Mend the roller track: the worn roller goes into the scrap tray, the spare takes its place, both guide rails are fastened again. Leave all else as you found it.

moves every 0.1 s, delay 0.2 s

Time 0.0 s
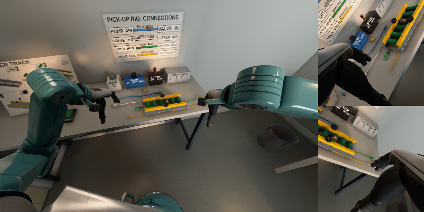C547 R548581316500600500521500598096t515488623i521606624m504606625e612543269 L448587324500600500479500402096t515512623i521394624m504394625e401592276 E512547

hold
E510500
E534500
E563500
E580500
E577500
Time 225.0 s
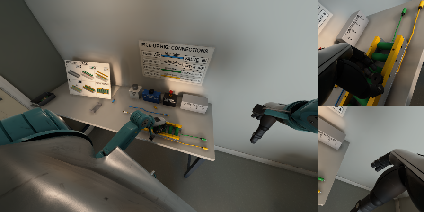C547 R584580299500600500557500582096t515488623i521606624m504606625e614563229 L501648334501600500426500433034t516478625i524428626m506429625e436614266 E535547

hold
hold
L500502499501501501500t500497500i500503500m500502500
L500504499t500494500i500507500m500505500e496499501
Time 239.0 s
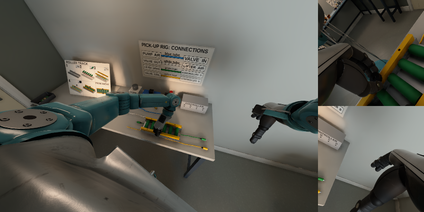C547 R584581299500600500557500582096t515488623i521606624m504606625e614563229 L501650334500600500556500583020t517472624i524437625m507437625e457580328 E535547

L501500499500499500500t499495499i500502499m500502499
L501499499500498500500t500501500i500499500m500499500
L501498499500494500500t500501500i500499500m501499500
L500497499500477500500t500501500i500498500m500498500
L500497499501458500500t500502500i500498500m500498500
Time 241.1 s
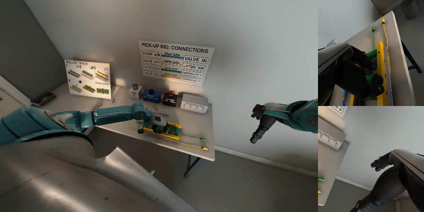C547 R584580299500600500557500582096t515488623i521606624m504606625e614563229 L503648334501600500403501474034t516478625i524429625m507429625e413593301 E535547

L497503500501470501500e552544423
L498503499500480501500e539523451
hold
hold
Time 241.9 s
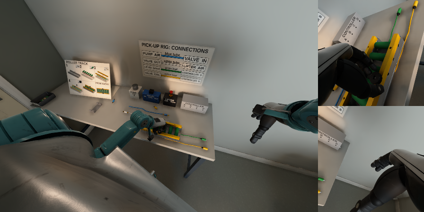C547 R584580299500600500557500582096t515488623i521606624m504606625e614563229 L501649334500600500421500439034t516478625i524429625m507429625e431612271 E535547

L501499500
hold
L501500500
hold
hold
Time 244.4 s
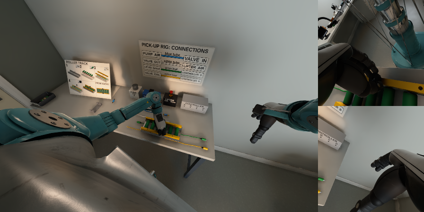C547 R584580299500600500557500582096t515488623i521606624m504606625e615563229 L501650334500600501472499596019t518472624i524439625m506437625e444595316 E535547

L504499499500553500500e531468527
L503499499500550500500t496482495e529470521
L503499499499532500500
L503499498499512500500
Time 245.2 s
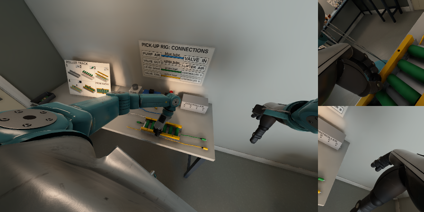C547 R584581299500600500557500582096t515488623i521606624m504606625e615563229 L501650334499600500556501583019t517471624i524438625m506436625e458580328 E535547

hold
hold
L500500500
hold
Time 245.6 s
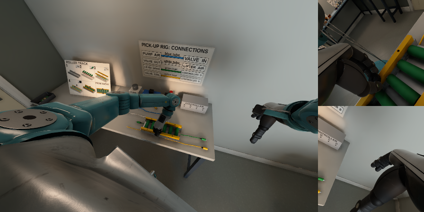C547 R584581299500600500557500582096t515488623i521606624m504606625e614563229 L501650335499600500555501583019t515471624i524439625m506436625e457580328 E535547

hold
hold
Lt498483495i499506498
L502500498t499492498i500503499m500505498
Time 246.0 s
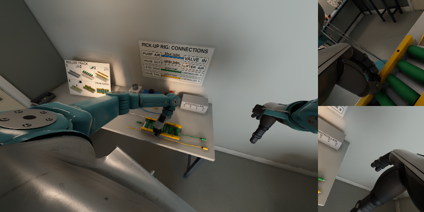C547 R584581299500600500557500582096t515488623i521606624m504606625e614563229 L501650335499600500555501583019t514471624i524439625m506436625e457580328 E535547

L503499497500499499500t501500500i500499500m500501500e501497502
L503498497t500501500m500499500e500495503
L503498498500495500500t499501500i499499500m500498500e498496503
L502497498500477500500t499501500i500498500m500497500e488499502
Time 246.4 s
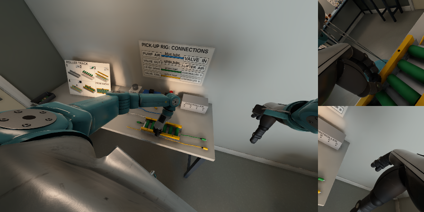C547 R584581299500600500557500582096t515488623i521606624m504606625e615563229 L501650334500600500555500584023t516473625i524437625m506435625e457579329 E535547

L501497499500458500500t499502500i500498500m500496500
L499498500500448500500t500504500i500493500m500495500
L499500500500446499500i500493500e457507492
L500500501500446499500t500502500i500496500
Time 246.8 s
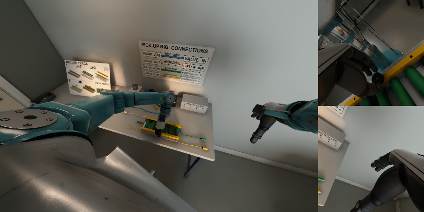C547 R584581299500600500557500582096t515488623i521606624m504606625e614563229 L502648334499600500505500600029t515476625i524433625m506431625e448579329 E535547

L499500501500446500500
L499500500500446500500
L499500500500447499500
L500500500501449499500
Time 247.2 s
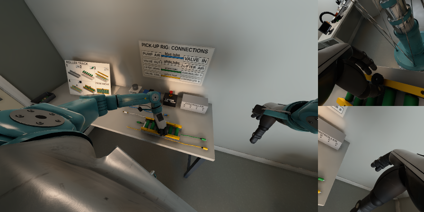C547 R584581299500600500557500582096t515488623i521606624m504606625e614563229 L502649334499600500432499573034t515478625i524429625m506429625e428580324 E535547

L500500500501451499500e467495485
L500500499500460499500e476502483
L500500499500471499500e485509483
L500500500500477499500e490513482
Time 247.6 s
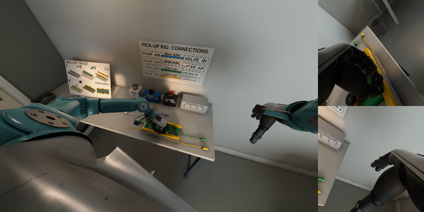C547 R584581299500600500557500582096t515488623i521606624m504606625e614563229 L502648334499600500401499512034t515478625i524429625m506429625e414579317 E535547

L501500499500479499500e494522476
L503499499501480499500e502541458
L502500500501476500500e516560433
L499502501501471501500e534564418
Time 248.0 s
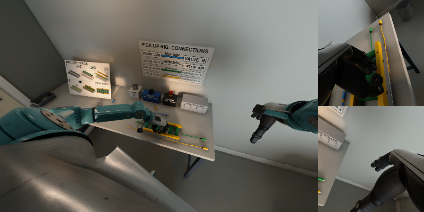C547 R584580299500600500557500582096t515488623i521606624m504606625e614563229 L503648334501600500402501480034t515478625i524429625m506429625e412589305 E535547

L497504501500469501500e549554416
L497504500500473501500e549535433
L498502499500486502500e530515464
L500500499501496501500
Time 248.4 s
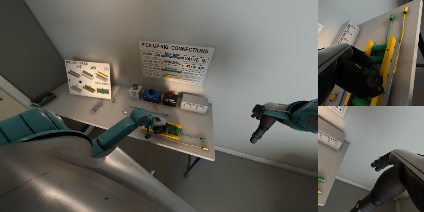C547 R584581299500600500557500582096t515488623i521606624m504606625e614563229 L502649334501600500419500441034t515478625i524429625m506429625e429611273 E535547

hold
hold
L502501499500501500500t500493500i500504500m500505500
L501502499500502500500i500505500e505502498
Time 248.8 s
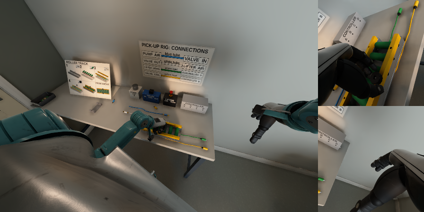C547 R584581299500600500557500582096t515488623i521606624m504606625e614563229 L501649334500600500421500438034t515478625i524429625m506429625e432612270 E535547

Lt500493500i500505500m500505500e508503496
L500501500500502500500t500494500i500505500m500505500e507502496
L500500500500502500500t500500499i500505500m500501500
L500500500500502500500i500505500
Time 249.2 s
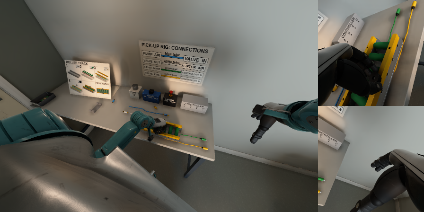C547 R584581299500600500557500582096t515488623i521606624m504606625e614563229 L502650334500600500420500440023t515472625i524435625m506434626e434613269 E535547

Lt501493498i499502499m500503498
L500500500500504500500t501485497i499504499m500507498
L500500500500516501500t501483496i499505498m500508498e499499510
L500500500500528501500t501485496i499506498
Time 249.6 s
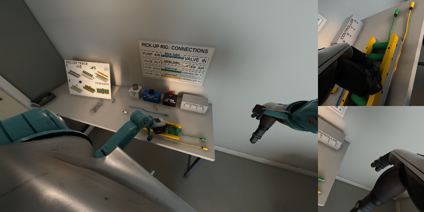C547 R584581299500600500557500582096t515488623i521606624m504606625e614563229 L502650334500600500418500443021t515471624i524436626m506434625e433613269 E535547

L501500500499533500500
L501500500499534500500t501485496i499506498m500508497
L501500500500531499500t501482495i499507498e490487536
L501500500500527499500m500508497
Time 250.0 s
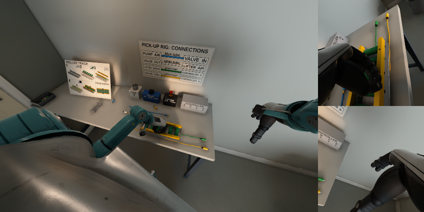C547 R584581299500600500557500582096t515488623i521606624m504606625e615563229 L502650334499600500401499485020t516471625i524437625m506435626e429610282 E535547

L501500500499525500500t501479494i499507498m499509497
L501500500499525500500
L501500500500525500500
L501500500500525500500t500480493
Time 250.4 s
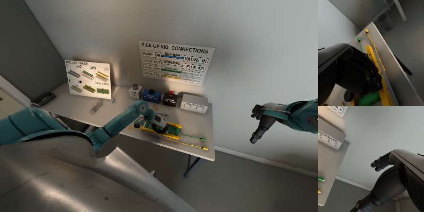C547 R584581299500600500557500582096t515488623i521606624m504606625e614563229 L501650334500600500403500524019t516471625i524437625m506435625e428605294 E535547

L501500500499525500500
L502500499499525500500
L502500499500525500500
L502500499500526500500
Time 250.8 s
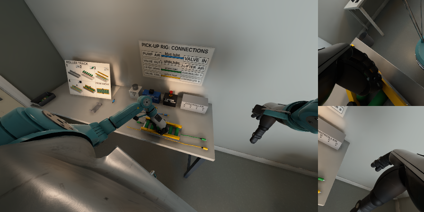C547 R584581299500600500557500582096t515488623i521606624m504606625e614563229 L501650334500600500421500562019t516471625i524437625m506436625e433602303 E535547

L502500499500526500500
L502500499500525500500
L502500499500525501500t498480494
L502500499500525501500
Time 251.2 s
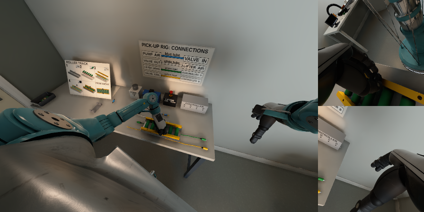C547 R584581299500600500557500582096t515488623i521606624m504606625e614563229 L501650334500600500450500586019t517471625i524437625m506436625e439598310 E535547

L502500499500525500500
L502500498500526500500e514487517
L502500498500526500500e513483519
L502500499500524501500e513484517
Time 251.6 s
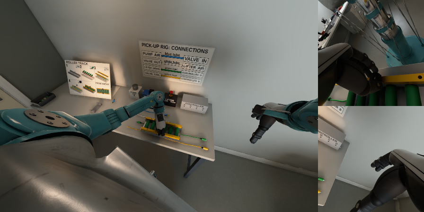C547 R584581299500600500557500582096t515488623i521606624m504606625e614563229 L501650334500600500480500598019t517471625i524437625m506436625e446594317 E535547

L501500499500518501500t495480493m501507497
L501500498500513500500e507493507
L501500498500510500500
L501500498500509500500e506494505
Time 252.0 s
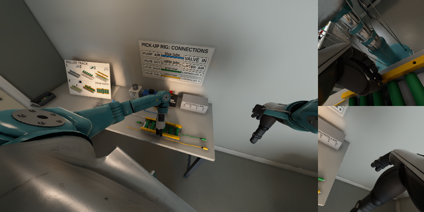C547 R584580299500600500557500582096t515488623i521606624m504606625e614563229 L501649334500600500508500600019t518471625i524437625m506437625e449589322 E535547

L500500500500500500500t493480493i499508497e500500500
hold
hold
hold
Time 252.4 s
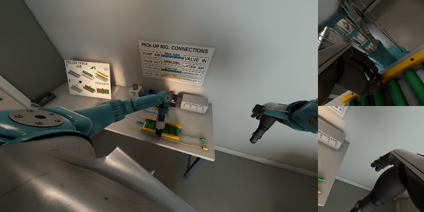C547 R584581299500600500557500582096t515488623i521606624m504606625e614563229 L501650334500600500510500599019t517470625i524436625m507436625e450588322 E535547

hold
Lt494483494i499508498m500507497
Lt497492498i499503499m500503499
L500499499t500501500i500499500m500499500
Li500499500e499497503
Lt499501500i500498500m500498500
Lt499501500i500497500m500498500
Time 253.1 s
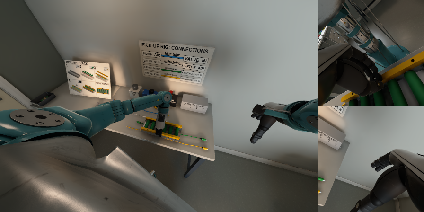C547 R584581299500600500557500582096t515488623i521606624m504606625e614563229 L501649334500600500511500599023t518473625i524435625m507435626e450588323 E535547

Lt499503500i500496500m500496500
Lt498510499i500491500m500491500
Lt498512499i500490500m500490500
Lt498508500
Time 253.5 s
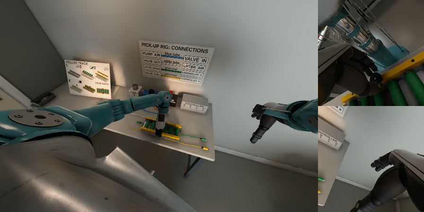C547 R584580299500600500557500582096t515488623i521606624m504606625e614563229 L501649334500600500511500599032t517477625i524430625m507429626e450587323 E535547

Lt499503500
hold
hold
L500494500
L500485500500499500500e494490507
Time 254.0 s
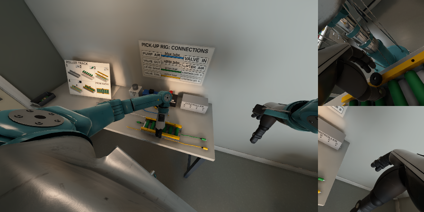C547 R584580299500600500557500582096t515488623i521606624m504606625e614563229 L501649334500600500511500599047t516484624i524423625m507422626e450587323 E535547

L497476502500489500500e482484511
L491470505500476500500e468485507
L483471508500465500500
L478476511500458500500
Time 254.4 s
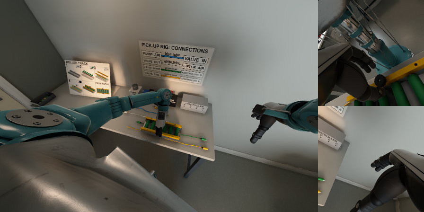C547 R584581299500600500557500582096t515488623i521606624m504606625e614563229 L500640335500600501494499600047t516484624i524423625m507422626e442582326 E535547

L475482513499456500500
L474485513499455499500
L473487513500455499500
L473487514500456500500
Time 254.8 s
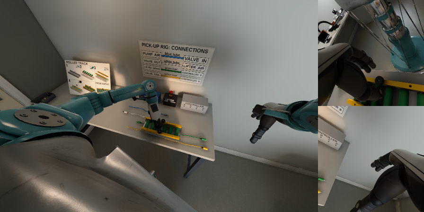C547 R584581299500600500557500582096t515488623i521606624m504606625e614563229 L491632340499600500442499581047t516484624i524423625m507422626e419576322 E535547

L474487513500461500500
L477488512500467499500
L482491510500475499500
L486493508500483500500
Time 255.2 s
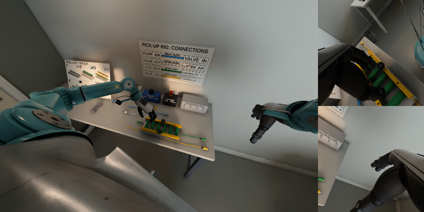C547 R584581299500600500557500582096t515488623i521606624m504606625e614563229 L480626345499600500405499532047t516484624i524423625m507422626e400561315 E535547

L491496504500491500500
hold
hold
hold
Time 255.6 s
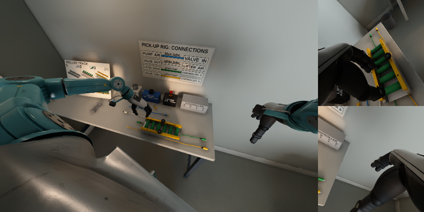C547 R584581299500600500557500582096t515488623i521606624m504606625e614563229 L474624348500600500401500510047t516484624i524423625m507422626e396553314 E535547

hold
hold
L499501501
hold
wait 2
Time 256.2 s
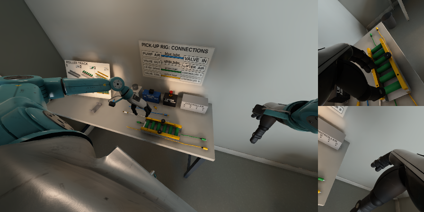C547 R584581299500600500557500582096t515488623i521606624m504606625e614563229 L474624348500600500401500511047t516484624i524423625m507422626e396553314 E535547

hold
hold
hold
hold
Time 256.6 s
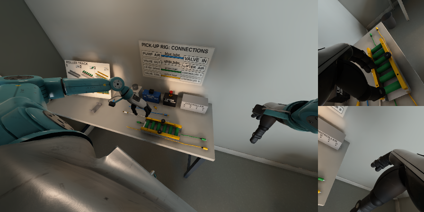C547 R584581299500600500557500582096t515488623i521606624m504606625e614563229 L474624348500600500401500511047t516484624i524423625m507422626e396553314 E535547

hold
hold
hold
hold
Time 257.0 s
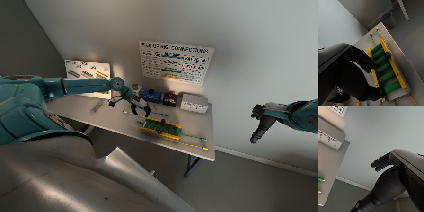C547 R584581299500600500557500582096t515488623i521606624m504606625e614563229 L474624348500600500401500511047t516484624i524423625m507422626e396553314 E535547

done
